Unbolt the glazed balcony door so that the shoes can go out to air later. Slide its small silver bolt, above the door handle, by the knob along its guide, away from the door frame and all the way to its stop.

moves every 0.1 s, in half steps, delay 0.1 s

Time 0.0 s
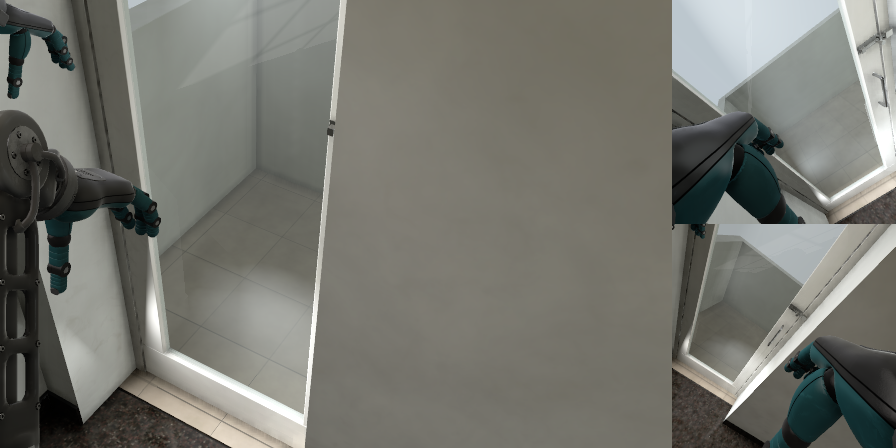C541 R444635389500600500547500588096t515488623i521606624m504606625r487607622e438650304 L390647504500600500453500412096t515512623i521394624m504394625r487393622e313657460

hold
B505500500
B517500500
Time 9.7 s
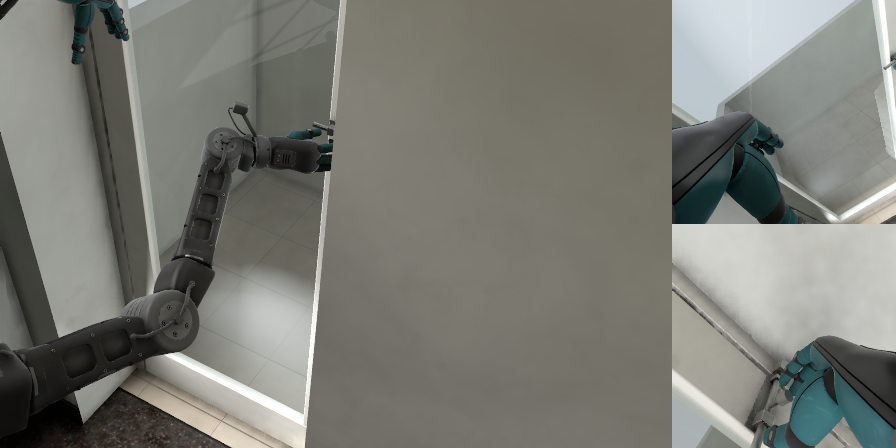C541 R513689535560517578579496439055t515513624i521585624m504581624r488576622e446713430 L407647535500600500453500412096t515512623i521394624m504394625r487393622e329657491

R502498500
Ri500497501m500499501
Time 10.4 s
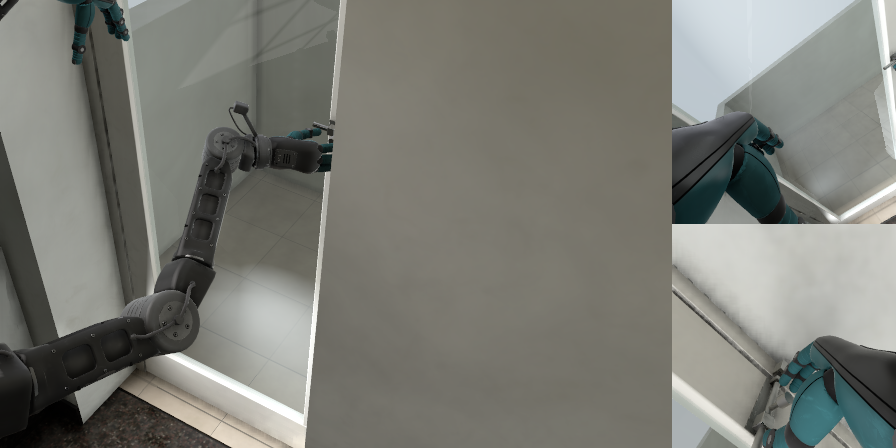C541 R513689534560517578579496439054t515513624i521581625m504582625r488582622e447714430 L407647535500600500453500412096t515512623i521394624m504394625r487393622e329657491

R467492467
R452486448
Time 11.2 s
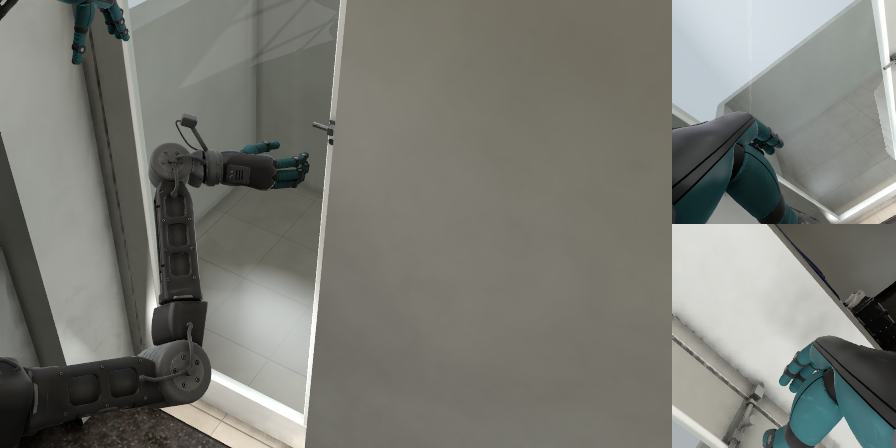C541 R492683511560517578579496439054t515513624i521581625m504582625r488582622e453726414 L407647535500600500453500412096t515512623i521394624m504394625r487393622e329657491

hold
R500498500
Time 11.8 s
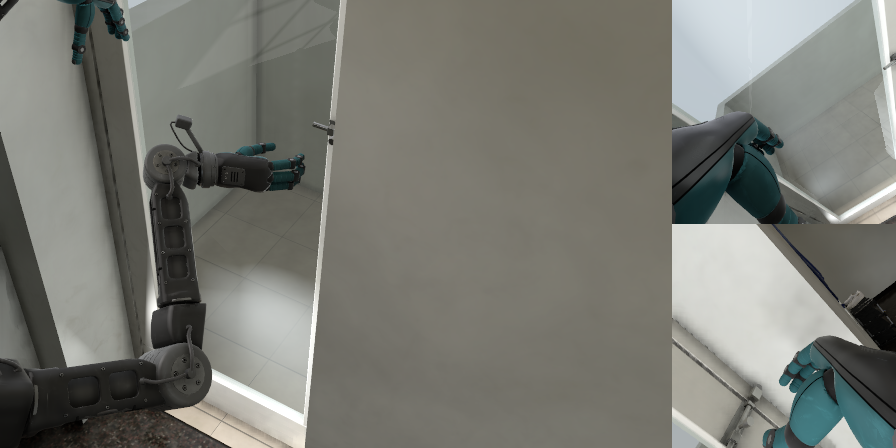C541 R491683511560517578579496439054t515513624i521581625m504582625r488582622e453726414 L407647535500600500453500412096t515512623i521394624m504394625r487393622e329657491

hold
hold
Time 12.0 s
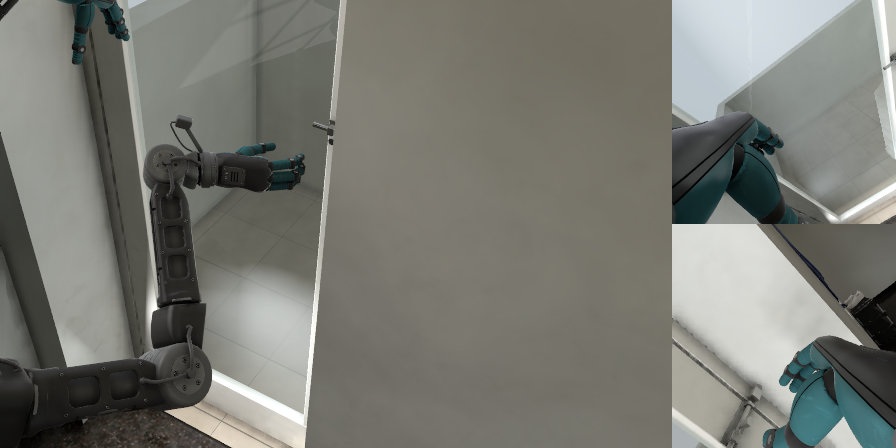C541 R491683511561517578579496439054t515513624i521581625m504582625r488582622e453726414 L407647535500600500453500412096t515512623i521394624m504394625r487393622e329657491

hold
hold
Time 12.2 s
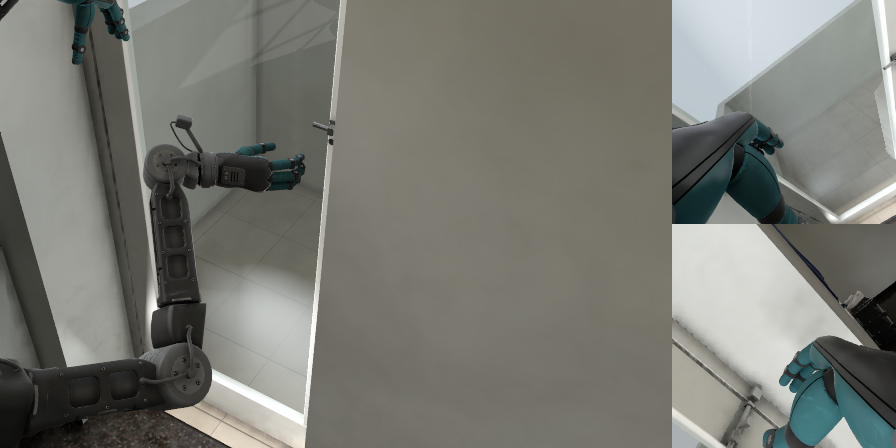C541 R491683511561517578579496439054t515513624i521581625m504582625r488582622e453726414 L407647535500600500453500412096t515512623i521394624m504394625r487393622e329657491

done
